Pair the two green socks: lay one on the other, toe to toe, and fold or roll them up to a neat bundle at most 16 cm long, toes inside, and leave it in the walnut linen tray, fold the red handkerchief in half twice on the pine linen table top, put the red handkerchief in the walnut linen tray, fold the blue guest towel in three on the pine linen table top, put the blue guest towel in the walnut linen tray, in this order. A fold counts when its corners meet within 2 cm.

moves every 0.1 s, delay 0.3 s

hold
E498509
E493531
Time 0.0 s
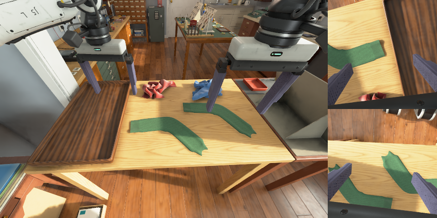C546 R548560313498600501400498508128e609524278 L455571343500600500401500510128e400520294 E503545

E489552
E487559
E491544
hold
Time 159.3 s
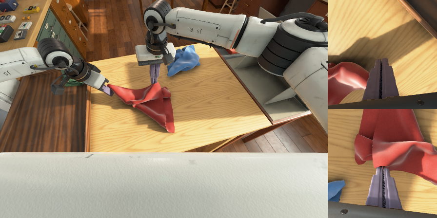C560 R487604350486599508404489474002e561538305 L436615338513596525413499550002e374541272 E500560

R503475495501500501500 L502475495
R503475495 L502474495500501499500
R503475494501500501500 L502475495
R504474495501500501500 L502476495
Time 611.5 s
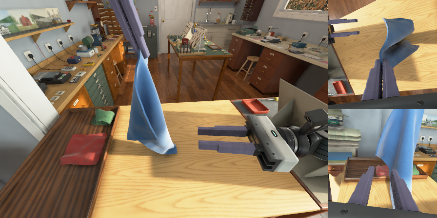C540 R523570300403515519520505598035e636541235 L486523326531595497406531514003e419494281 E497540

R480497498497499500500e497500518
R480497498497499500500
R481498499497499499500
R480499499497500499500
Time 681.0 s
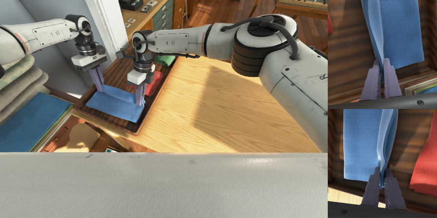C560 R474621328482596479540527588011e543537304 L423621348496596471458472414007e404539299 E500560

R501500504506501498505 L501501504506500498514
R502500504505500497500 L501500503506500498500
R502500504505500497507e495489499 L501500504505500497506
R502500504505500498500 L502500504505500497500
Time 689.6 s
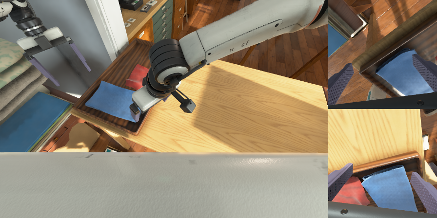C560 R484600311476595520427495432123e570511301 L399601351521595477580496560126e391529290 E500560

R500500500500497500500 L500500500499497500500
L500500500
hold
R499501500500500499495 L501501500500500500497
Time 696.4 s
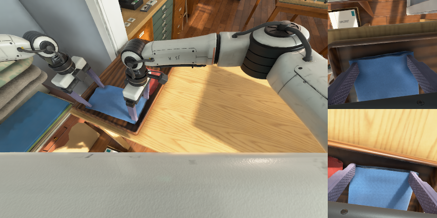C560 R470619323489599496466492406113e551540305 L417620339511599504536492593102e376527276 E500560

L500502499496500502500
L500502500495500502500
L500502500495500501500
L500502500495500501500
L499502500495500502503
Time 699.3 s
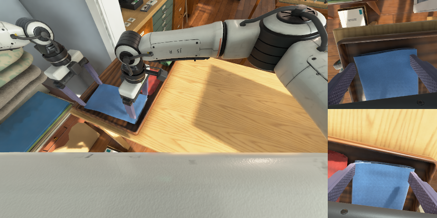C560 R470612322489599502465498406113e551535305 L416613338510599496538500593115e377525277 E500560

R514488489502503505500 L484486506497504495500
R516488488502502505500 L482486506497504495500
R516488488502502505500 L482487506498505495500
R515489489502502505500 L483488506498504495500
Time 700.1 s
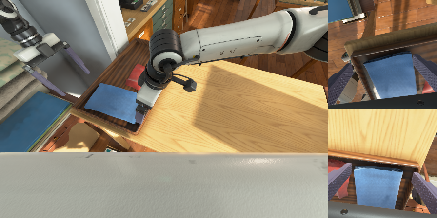C560 R482600313473596512459500409128e574529304 L402601344525596487549499587128e378526277 E500560

hold
R501500500500500500500 L500500500500500500500
R500501500
R500501500 L500500500
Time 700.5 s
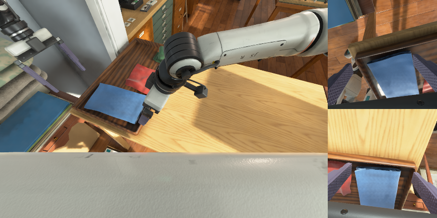C560 R485598311469594515456500410128e581528302 L399599345530594483553499585128e381527281 E500560

hold
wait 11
R516496500499503499500 L498496497501500501500
R532492501498506498500 L497491493501500503500
R537490501498507497500 L497489492502500504500
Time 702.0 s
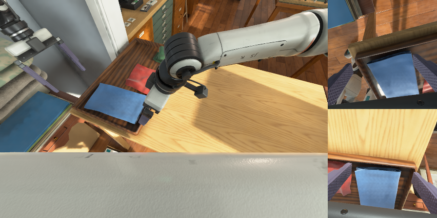C560 R485598311469594515456500410128e581528302 L399599345530594483553498585128e381527281 E500560

R536490500498507497500 L497489493502500504500e492489488
R536490500497508497500 L496490493502500503500
R536490501497508496500 L497489493502500503500
R537491501497507496500 L497489493502500503500
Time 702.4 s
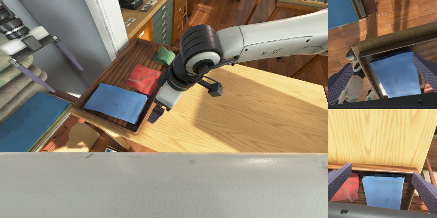C560 R496595311472595515450499414128e590526299 L398596343526595485553499585128e378525277 E500560

R537491502498507496500 L496489493501500503500
R536491502498507497500 L497489492501500503500
R535491500497507497500 L497489493502500504500
R536490500497508496500 L497489493502500504500
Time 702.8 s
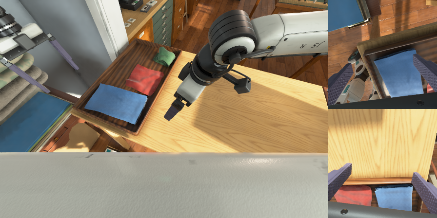C560 R512592312478597514440498420128e602524292 L396592340521597488553498585128e374522272 E500560

R537490501498508496500 L497488493502500503500
R537490501498507496500 L497488493502500503500
R535491500498507497500e517495479 L497489493501500503500
R522494500 L498494496
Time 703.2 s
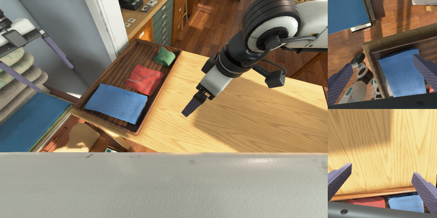C560 R528588312484598513431499427128e612522283 L395587336516598491553499585128e372520268 E500560

R508498500499501499500
L500500500
L500500500
hold
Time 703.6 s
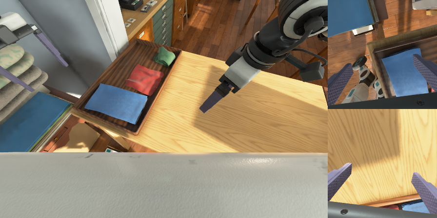C560 R541584313489599512425499434128e619521275 L394583334512599493553499585128e370519264 E500560

hold
hold
hold
hold
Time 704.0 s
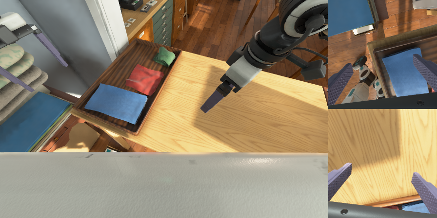C560 R542584313489599511425500434128e619521275 L394583334512599493553499585128e370519264 E500560

hold
hold
hold
hold
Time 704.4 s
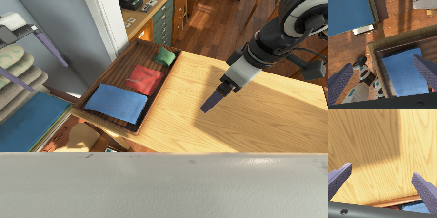C560 R542584313490599511425500434128e619521275 L394583334512599493553499585128e370519264 E500560

hold
hold
hold
hold
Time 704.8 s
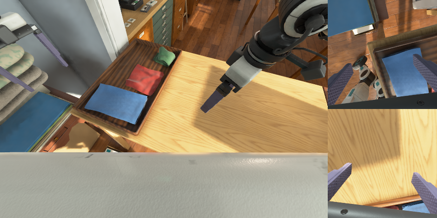C560 R542584313489599511425500434128e619521275 L394583334512599493553499585128e370519264 E500560

done
